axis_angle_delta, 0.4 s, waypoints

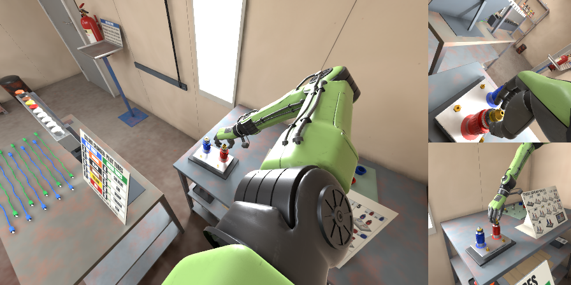R 376 -502 987, 6 -12 -99, 95 31 2, 32, tips 14 23 124, 23 70 125, 6 70 125, -10 40 66. Base. Head -52 50. Camera 97 -61 1631, 40 -51 -77, -79 -61 0

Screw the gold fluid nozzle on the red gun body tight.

position: 0.0 0.0 -0.1; rotation: 0.27 0.28 -0.92 0.2; gripper: 1.6; thumb: 0.1 0.8 0.0; index: 0.0 -1.0 0.0; middle: 0.0 -0.9 0.0; ring: 0.0 0.0 0.0
base: 0.0 0.0 0.1
